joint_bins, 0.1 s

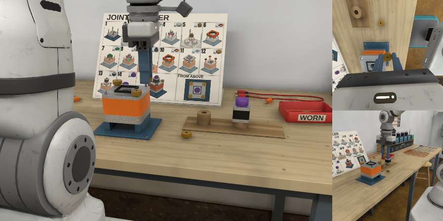R joints 3 2 122 0 56 -98, 441 -21 156, 0 0 -100, -100 -9 0, 24. Torso joints 405. Base. Camera -222 -220 334, 91 21 -35, 22 -97 -1

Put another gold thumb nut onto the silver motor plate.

125 128 128 129 128 116 45 128 128 128 128
